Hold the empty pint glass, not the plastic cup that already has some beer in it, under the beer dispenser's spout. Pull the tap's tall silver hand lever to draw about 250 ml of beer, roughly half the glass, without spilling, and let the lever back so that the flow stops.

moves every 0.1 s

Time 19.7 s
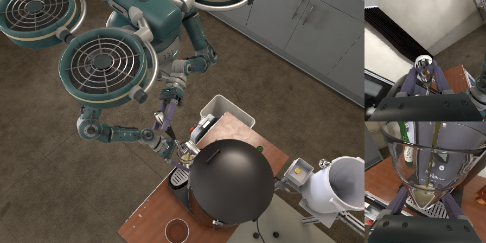C565 R512772336581550470465500406070e416712351 L481693340470513406431566531035e525717435

hold
hold
hold
hold
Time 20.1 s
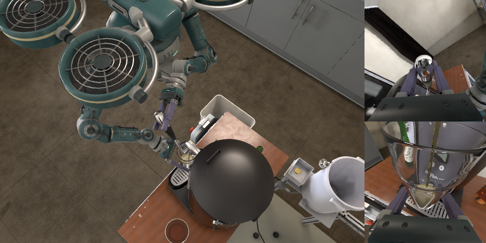C565 R512772336581550470465500406070e416712351 L481693340470513406431566531035e525717435

hold
hold
hold
hold
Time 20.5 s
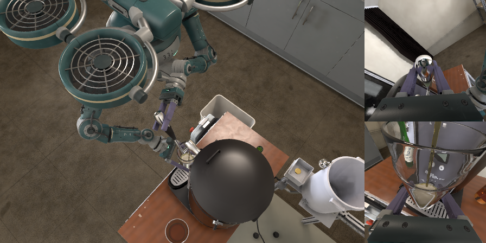C565 R512772336581550470465500406070e416712351 L481693340470513406431566531035e525717435

hold
hold
hold
hold
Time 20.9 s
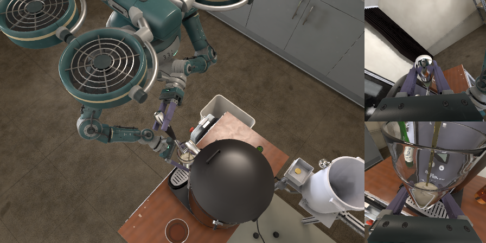C565 R512772336581550470465500406070e416712351 L481693340470513406431566531035e525717435

hold
hold
hold
hold
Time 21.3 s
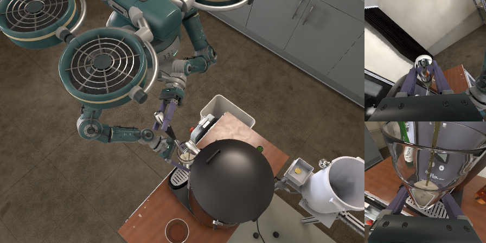C565 R512772336581550470465500406070e416712351 L481693340470513406431566531035e525717435

hold
hold
hold
hold
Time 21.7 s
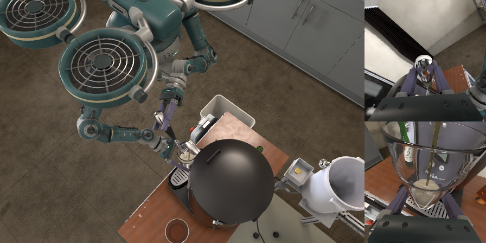C565 R512772336581550470465500406070e416712351 L481693340470513406431566531035e525717435

hold
hold
hold
hold
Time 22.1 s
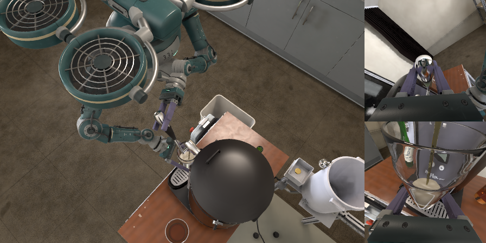C565 R512772336581550470465500406070e416712351 L481693340470513406431566531035e525717435

hold
hold
hold
hold
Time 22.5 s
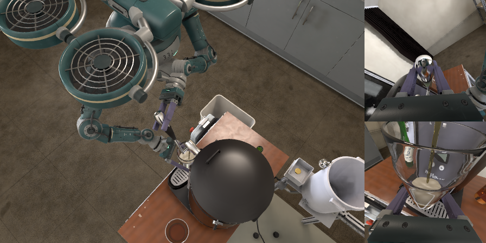C565 R512772336581550470465500406070e416712351 L481693340470513406431566531035e525717435

hold
hold
hold
hold
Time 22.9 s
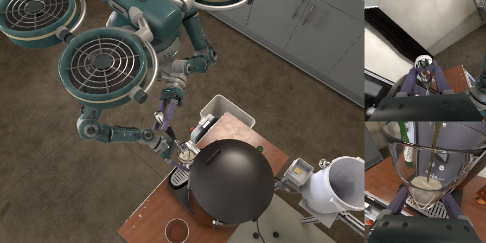C565 R512772336581550470465500406071e416712351 L481693340470513406431566531035e525717435

hold
hold
hold
hold
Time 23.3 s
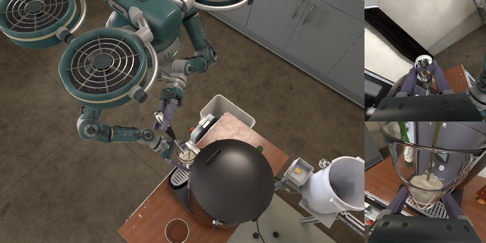C565 R512772336581550470465500406071e416712351 L481693340470513406431566531035e525717435

hold
hold
hold
hold
